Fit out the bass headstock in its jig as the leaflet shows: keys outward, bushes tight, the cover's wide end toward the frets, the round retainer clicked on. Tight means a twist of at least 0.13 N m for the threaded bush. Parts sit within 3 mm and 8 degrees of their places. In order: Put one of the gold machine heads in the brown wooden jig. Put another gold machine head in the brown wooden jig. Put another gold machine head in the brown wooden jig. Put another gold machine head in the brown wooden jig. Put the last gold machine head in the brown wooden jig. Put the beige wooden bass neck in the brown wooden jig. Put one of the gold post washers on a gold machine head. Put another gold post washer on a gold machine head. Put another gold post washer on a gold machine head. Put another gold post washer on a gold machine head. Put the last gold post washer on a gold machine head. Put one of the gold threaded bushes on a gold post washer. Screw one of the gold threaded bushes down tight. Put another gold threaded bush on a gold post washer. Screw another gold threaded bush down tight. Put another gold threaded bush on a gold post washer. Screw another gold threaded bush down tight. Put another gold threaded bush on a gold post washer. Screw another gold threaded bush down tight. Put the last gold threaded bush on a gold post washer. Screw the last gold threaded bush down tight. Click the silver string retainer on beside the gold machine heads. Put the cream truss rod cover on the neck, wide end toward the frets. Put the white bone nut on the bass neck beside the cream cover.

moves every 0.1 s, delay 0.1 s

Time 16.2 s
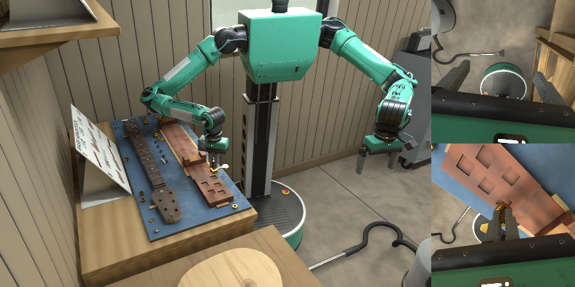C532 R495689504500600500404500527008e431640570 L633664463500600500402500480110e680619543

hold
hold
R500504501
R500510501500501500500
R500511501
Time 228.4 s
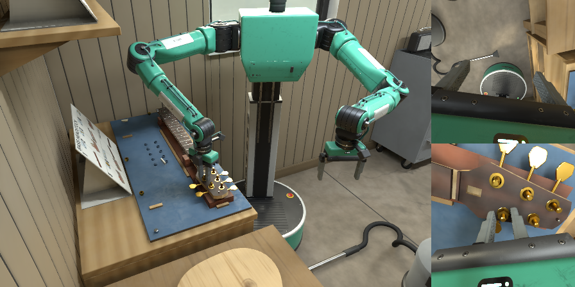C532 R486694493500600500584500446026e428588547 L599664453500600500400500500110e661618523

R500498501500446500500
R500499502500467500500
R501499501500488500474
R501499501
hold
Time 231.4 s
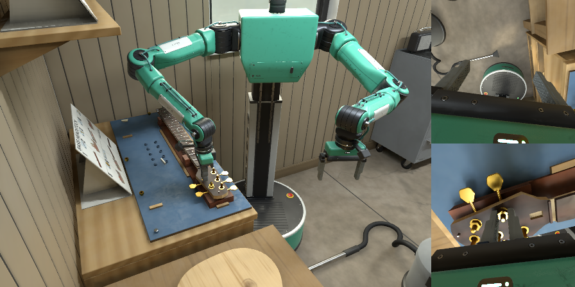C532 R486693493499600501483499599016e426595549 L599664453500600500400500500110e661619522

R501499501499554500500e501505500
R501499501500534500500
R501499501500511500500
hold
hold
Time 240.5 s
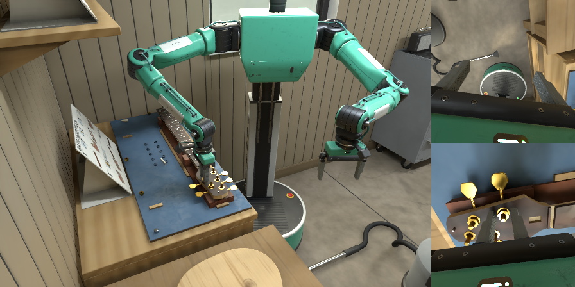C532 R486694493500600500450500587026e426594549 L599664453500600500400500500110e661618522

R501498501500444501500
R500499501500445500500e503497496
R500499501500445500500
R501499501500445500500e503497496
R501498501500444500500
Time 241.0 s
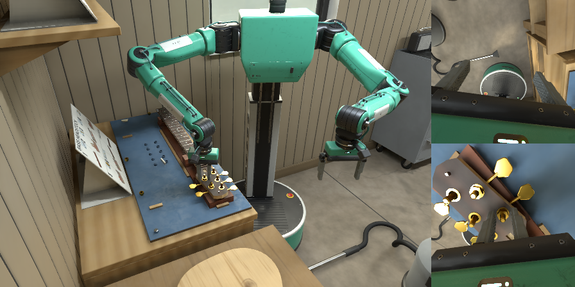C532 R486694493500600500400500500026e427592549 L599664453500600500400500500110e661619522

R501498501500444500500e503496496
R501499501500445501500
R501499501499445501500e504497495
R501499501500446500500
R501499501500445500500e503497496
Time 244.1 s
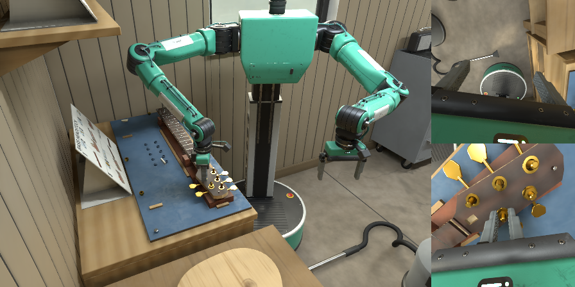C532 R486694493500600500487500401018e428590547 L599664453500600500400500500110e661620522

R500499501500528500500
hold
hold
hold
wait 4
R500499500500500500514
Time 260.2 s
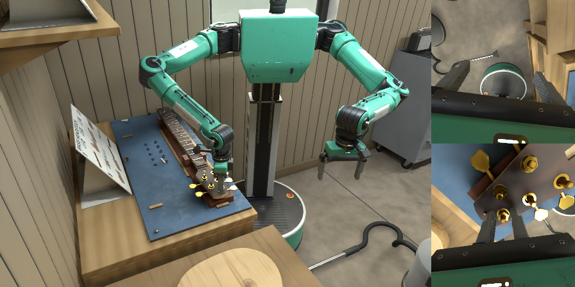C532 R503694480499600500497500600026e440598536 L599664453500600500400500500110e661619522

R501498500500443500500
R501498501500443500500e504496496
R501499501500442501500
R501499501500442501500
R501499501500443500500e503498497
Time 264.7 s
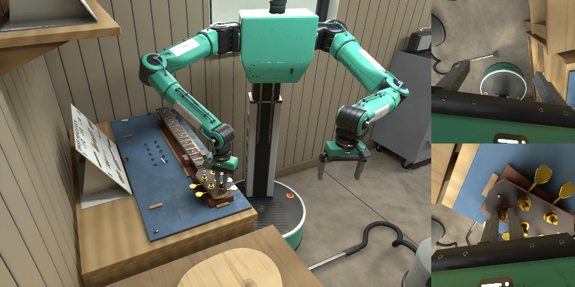C532 R503693480500600501413499548016e441596535 L599664453500600500400500500110e661619522

R499499500499558500500
R499499500499558500500e501504500
R499499500499558501500
R499499500499558501500e502505499
R499499500499554500500
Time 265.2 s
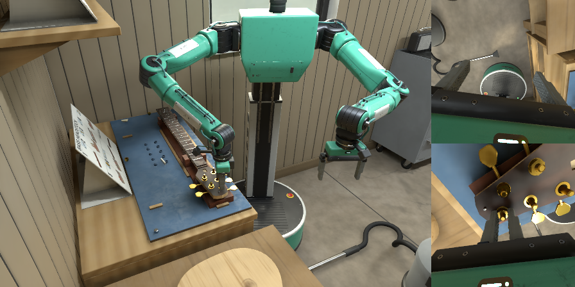C532 R503693480500600501492499600016e440598536 L599664453500600500400500500110e661619522

R499499501499534500500
hold
hold
hold
R499499501500500500515
R499499501500500500510
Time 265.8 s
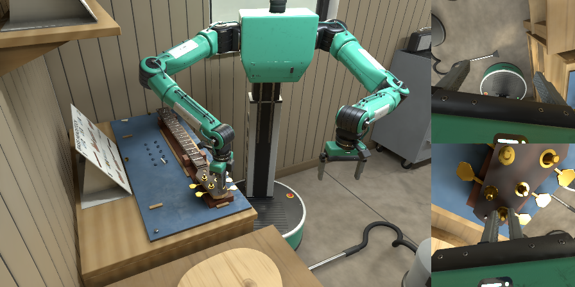C532 R503693480500600500543500590016e440599536 L599664453500600500400500500110e661619522

hold
hold
R501499501500487501500e504497496
R501499501500464501500
R501499501500447500500e504497496
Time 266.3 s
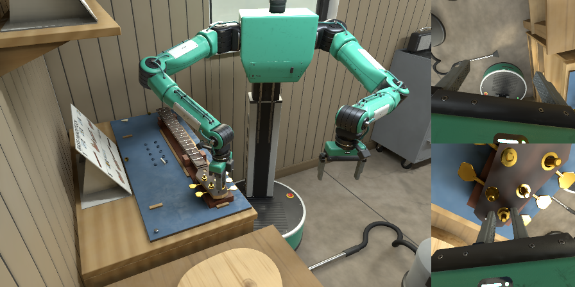C532 R503693480500600500536500593026e440599536 L599664453500600500400500500110e661619522

R501499501500442500500
R501498501500443500500e504498496
R500499501500442500500
R500499501500442500500e503498497
R500499501500443500500
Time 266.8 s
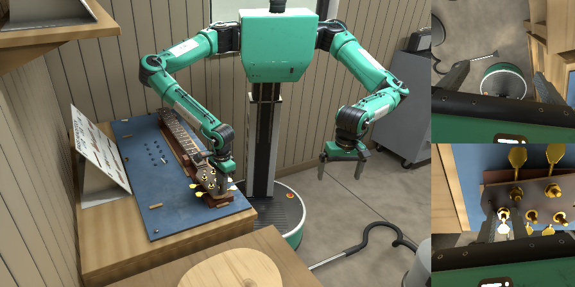C532 R503693479500600500436500577026e440597536 L599664453500600500400500500110e661619522

R501499501500443500500e504497496
R501499501500443501500
R501498501500443501500
R501499501500443500500e503497497
R500499501500443500500
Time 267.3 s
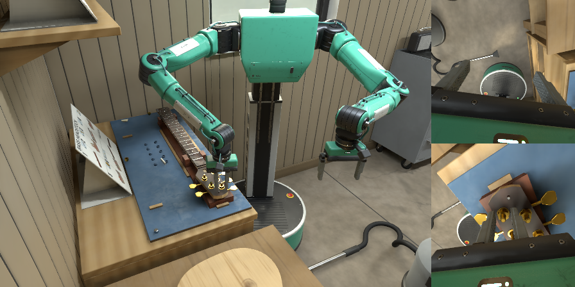C532 R503693479500600500400500491026e441595535 L599664453500600500400500500110e661619522

R500499501500442500500
R501499502500443500500e503498497
R500499501500443500500
R501498501499442501500
R501499501499443501500e504499497
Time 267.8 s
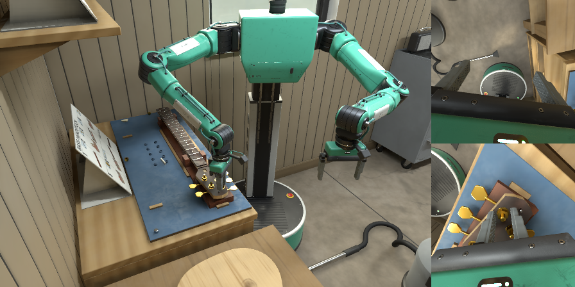C532 R503693479501600500472500404026e441593534 L599664453500600500400500500110e661619522

R501499501500443500500
R500499501500443500500e503498497
R500500502500443500500
R501498501500442501500e504500497
R501498501500442501500
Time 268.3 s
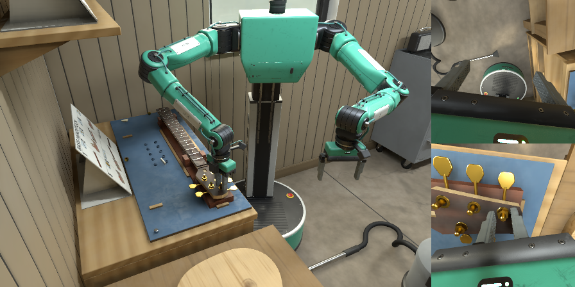C532 R503693479501600500572500431026e441593534 L599664453500600500400500500110e661619522

R501499501500442500500e505499496
R500500501500456500500
R500498500499479500500
R500499502500494500474
hold
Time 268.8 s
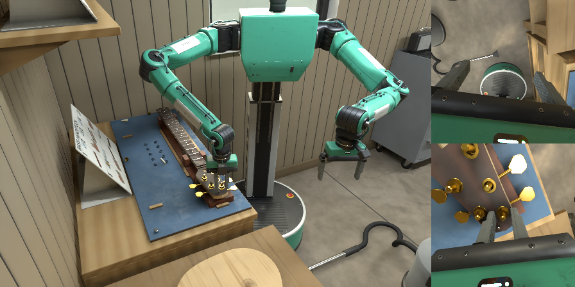C532 R503693479500600500600500508026e442592533 L599664453500600500400500500110e661618523

hold
hold
R500499501500513500500
R500499501500536500500e502501498
R501499501500553500500
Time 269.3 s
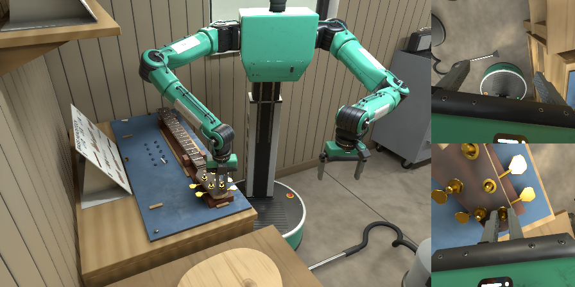C532 R503693480500600501600500501016e442592534 L599664453500600500400500500110e661618523

R501499501500558500500
R501499501499557500500e502503499
R501499501499557500500
R501499500499558499500e501501499
R501499500500558499500
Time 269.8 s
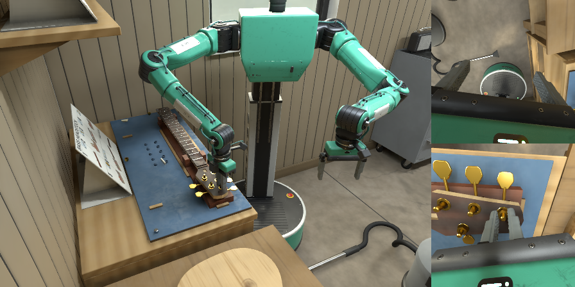C532 R503693480500600500551500414016e442593534 L599663453500600500400500500110e661618523

R501499500500557500500
R501499500500558500500e502504499
R501499500499558500500
R501499500499557500500e502504499
R501499500499557500500
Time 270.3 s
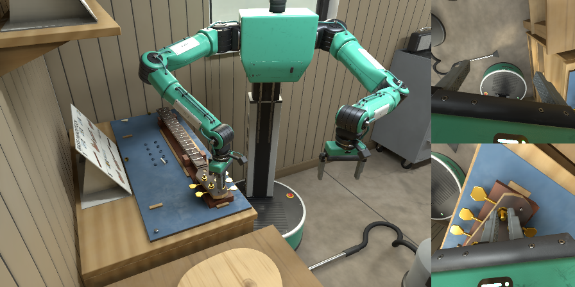C532 R503693480500600500447500415016e441594534 L599664453500600500400500500110e661619522

R501500500499558500500e501502499
R500500500499557499500
R500499499499557499500e502505499
R500500499500557500500
R500500500499557500500e502505499
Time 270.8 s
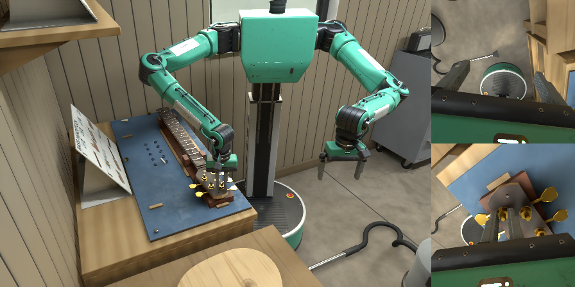C532 R503693480500600500400500497016e441595535 L599664453500600500400500500110e661619522

R500500500499557500500
R500500500499558500500e501502499
R500500500499557500500
R500500500499557500500
R500500500499558500500e501504500
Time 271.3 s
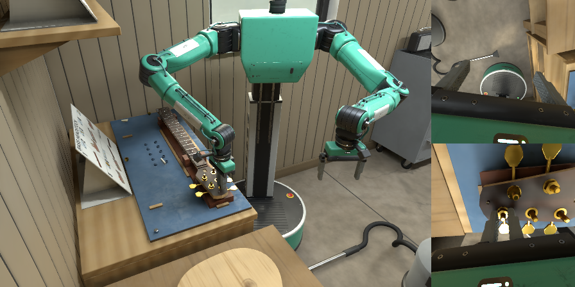C532 R503693480499600500460499592016e441597535 L599664453500600500400500500110e661619522

R500500500499558499500
R500500500500544500500
R500500501500521500500
hold
hold
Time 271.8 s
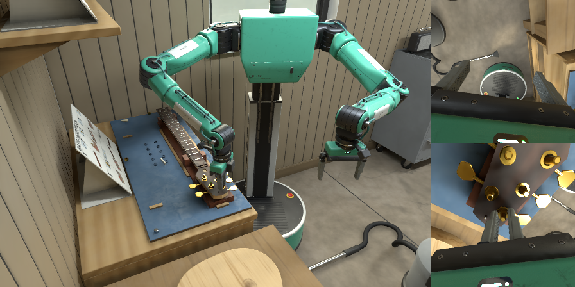C532 R503693480500600501541499591016e440599536 L599664453500600500400500500110e661619522

R500500501500499500515
R500500501500499500510
R500499501
hold
R501498501499497500500
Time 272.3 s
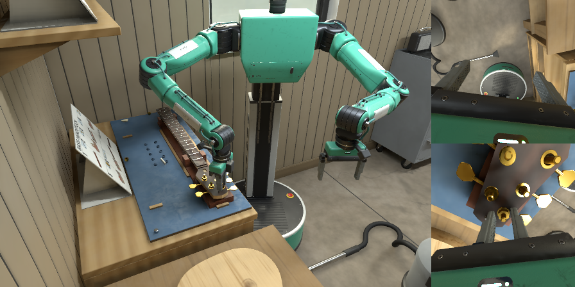C532 R503694480500600501542499591026e440599536 L599664453500600500400500500110e661619522

R501499501499477500500e503497497
R500499501500456500500
R501499501500447500500
R501499501500445501500e504497496
R500498501500445501500
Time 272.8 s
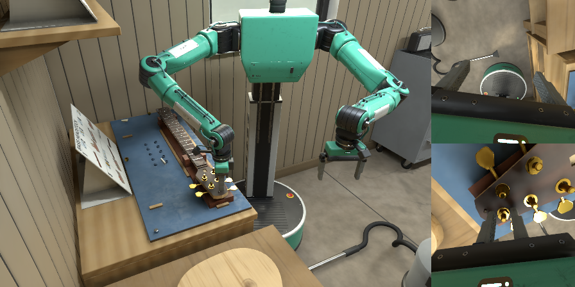C532 R503694480500600500489500599026e440598536 L599664453500600500400500500110e661619522

R500498500500445500500e503497497
R501499501500446500500
R501499501500445500500e503497497
R501499502500445500500
R500499501500445501500
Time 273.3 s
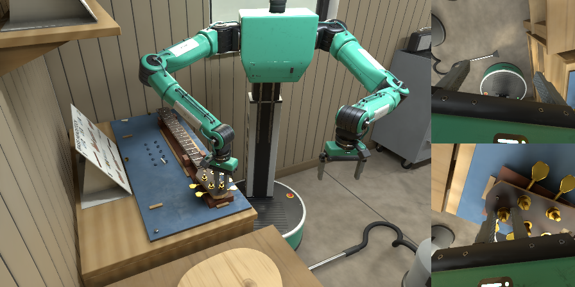C532 R503693479500600500413500550026e441596535 L599664453500600500400500500110e661619522

R500499501500445501500e504497496
R501498501500445500500
R501498501500446500500
R500499501500445501500e503498497
R500499501500445501500
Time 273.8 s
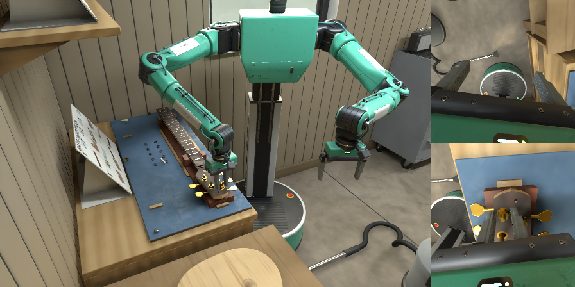C532 R503693479500600500420500441026e441595535 L599664453500600500400500500110e661619522

R501499501500445500500e504499497
R501499501500445500500
R501499501500445500500
R501499502500445500500e503499497
R501498501500449500500
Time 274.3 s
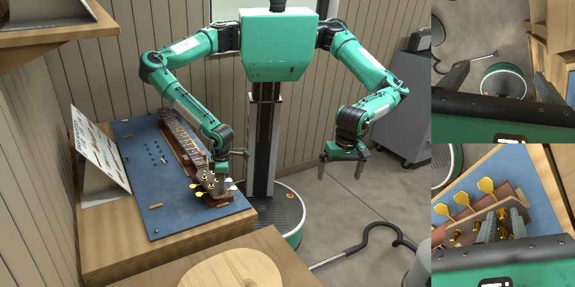C532 R503693479501600500512500401026e441594534 L599664453500600500400500500110e661618523

R501499501500467500500
R500499501499489500474
hold
hold
hold
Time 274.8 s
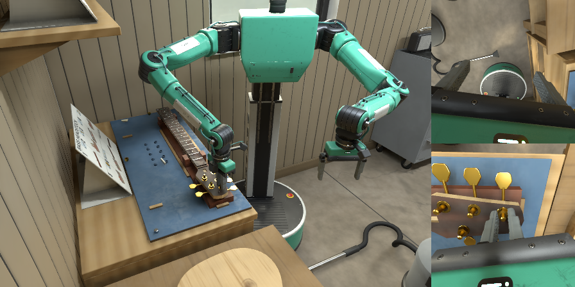C532 R503693480501600500557499418016e441593534 L599664453500600500400500500110e661619522

R501498501500504501500
R501499501500524500500e503499497
R501499500500546500500
R501499500500557500500
R500499500500559500500e502503499
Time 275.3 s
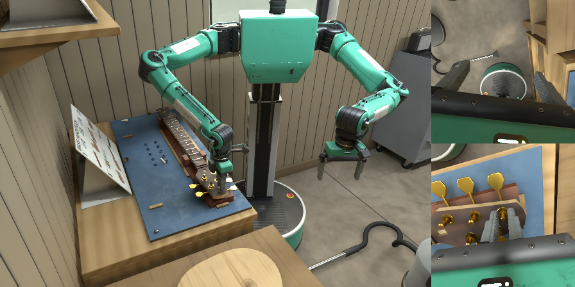C532 R503693480500600500525500403016e441593534 L599664453500600500400500500110e661620522

R500499500500558500500
R501499500500557500500
R501499500499558500500e501504500
R501499500499558499500
R500499500499558499500e501501499
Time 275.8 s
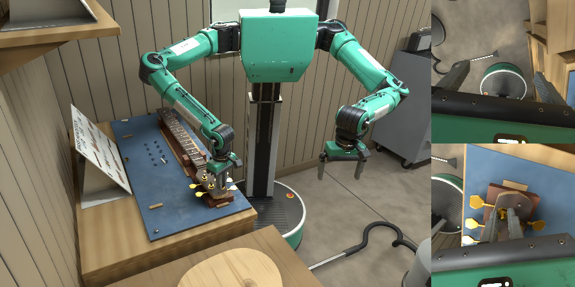C532 R503693480500600500425500434016e441594535 L599664453500600500400500500110e661619522

R500499500500558500500
R500499500500559500500
R500499500499558500500e501506500
R500499500499559500500
R500499500499559499500e502504499
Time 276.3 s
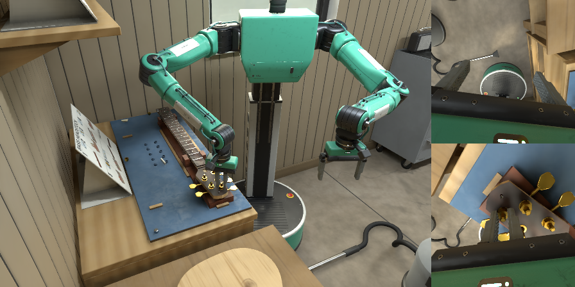C532 R503693480499600500404499526016e441596535 L599664453500600500400500500110e661619522

R500499500499558499500
R500499500500555500500e501504500
R501499501500536500500
hold
hold
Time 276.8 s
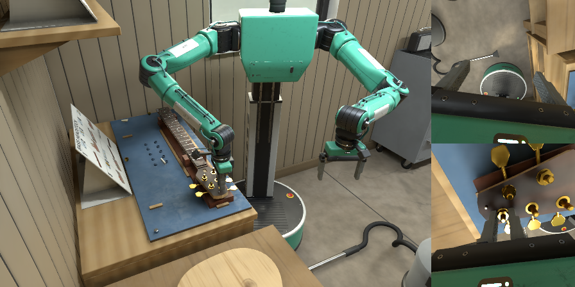C532 R503693480499600501475499597019e440597536 L599664453500600500400500500110e661619522

hold
R501499500499500500514
R501499500499500500508
R501499501500500500500
hold
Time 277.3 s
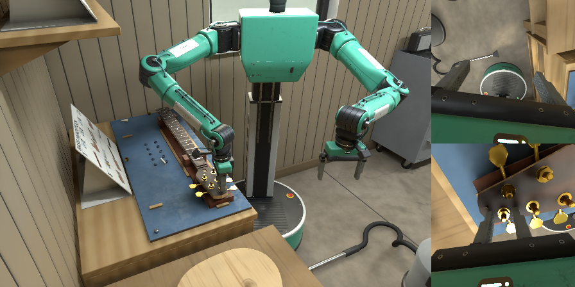C532 R503693479499600500477500597029e440597536 L599664453500600500400500500110e661619522

R500491502
R500478502
R490471503500499500500
R471474507500497500500e481484516
R453482511500494500500
